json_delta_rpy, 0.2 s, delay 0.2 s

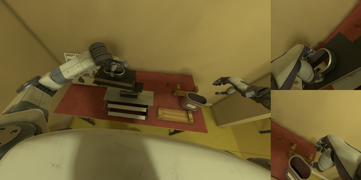R 470 -431 332, 24 19 -95, 97 4 26, 41, tips 15 19 124, 21 75 125, 4 75 125, -12 76 121, -28 77 109. L 513 192 348, -1 17 -99, -99 12 3, 62, tips 15 -9 124, 21 -86 125, 4 -86 126, -12 -86 122, -27 -81 109. Base. Camera 120 9 776, 53 7 -85, 13 -99 0

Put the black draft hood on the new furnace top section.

{"left": {"position": {"x": -14.2, "y": -23.4, "z": -24.1}, "rotation": {"roll": -0.1, "pitch": -0.4, "yaw": 1.7}, "grip": 0.49}}
